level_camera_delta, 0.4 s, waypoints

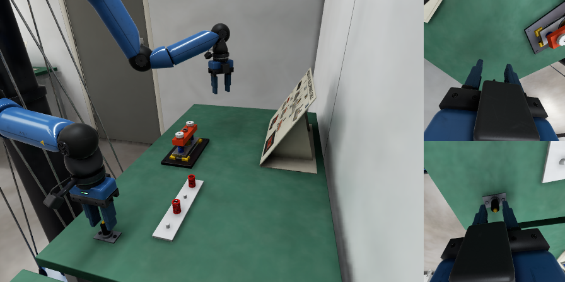R -281 462 475, 0 100 0, 96 0 -28, 36. L 31 320 1093, 0 100 0, -90 0 -44, 50. Base. Camera 512, -1 46 89, 100 3 0

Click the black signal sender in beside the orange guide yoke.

R501521500500500500500 L500500500 B500500500
